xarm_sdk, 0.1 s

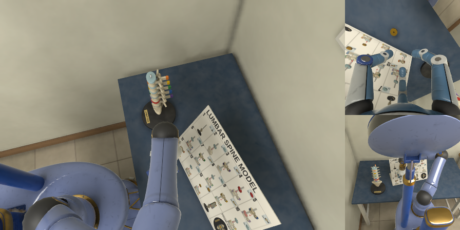R 405 127 156, 0 1 -100, -17 98 1, 48, tips 0 -32 147, 28 16 146, -28 16 146. Base. Camera 389 -92 1001, 8 41 -91, 97 -25 -3
arm.set_servo_cartesian([404.8, 126.8, 156.0, 179.7, -0.1, -170.0])
arm.set_gripper_position(285)
arm.move_thumb(0.0, -31.9, 147.0)
arm.move_index(27.5, 15.8, 146.4)
arm.move_middle(-27.5, 16.0, 146.4)
base.move(0.0, 0.0, 0.0)

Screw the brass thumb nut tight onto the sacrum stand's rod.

arm.set_servo_cartesian([399.1, 98.6, 109.6, 179.8, 0.1, -153.4])
arm.set_gripper_position(286)
arm.move_index(27.2, 15.3, 146.3)
arm.move_middle(-27.0, 15.2, 146.3)
base.move(0.1, 0.0, 0.0)
